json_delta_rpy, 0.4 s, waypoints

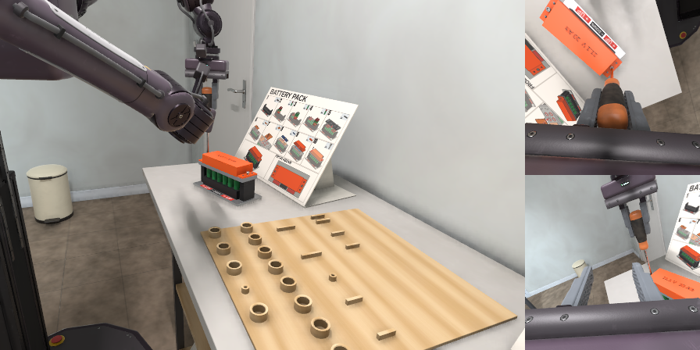R 362 -81 252, 0 100 -9, 97 -3 -26, 52. L 435 101 236, -1 0 -100, -93 36 1, 29. Base. Camera 326 -893 389, 26 91 -34, 97 -26 5

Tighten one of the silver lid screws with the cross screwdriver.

{"right": {"position": {"x": 0.1, "y": -0.4, "z": 0.0}, "rotation": {"roll": -0.2, "pitch": -0.2, "yaw": -0.3}}, "left": {"position": {"x": -0.4, "y": 0.4, "z": 3.3}, "rotation": {"roll": 0.0, "pitch": 0.1, "yaw": -22.6}, "grip": 0.00}, "base": {"forward": 0.1, "left": 0.0, "turn_left": 0.0}}
